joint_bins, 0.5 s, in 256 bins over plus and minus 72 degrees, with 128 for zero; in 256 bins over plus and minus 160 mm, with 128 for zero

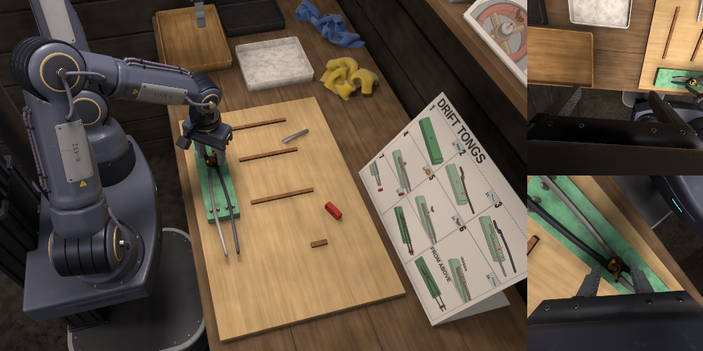R joints -82 49 -52 107 26 55 147, 337 47 70, 0 0 -100, -79 62 0, 47. L joints 5 1 -1 83 -20 93 -8, 378 361 288, 0 0 -100, 0 -100 0, 110. Torso joints 429. Base. Camera 295 -640 927, 15 56 -81, 97 -25 1

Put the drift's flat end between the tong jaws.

132 118 133 125 114 133 100 147 122 138 132 132 128 118 146 162 128 128 128 128
